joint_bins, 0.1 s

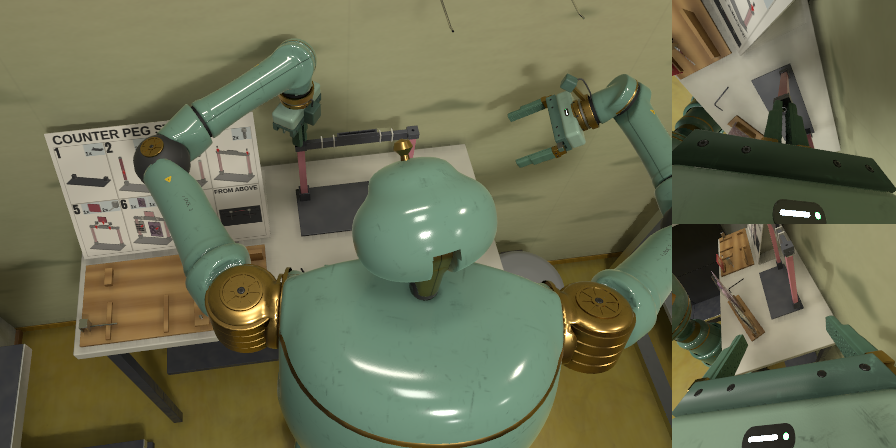R joints 77 50 -70 70 -78 94 70, 543 -237 230, -5 82 -57, 100 5 0, 110. L joints 92 40 -80 91 129 -121 -22, 518 216 231, -1 0 -100, 91 -41 -1, 7. Torso joints 357. Base. Camera -277 90 1232, 51 3 -86, 6 -100 0

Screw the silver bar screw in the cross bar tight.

128 128 128 128 128 128 128 255 125 127 133 127 128 123 102 0 128 128 128 128
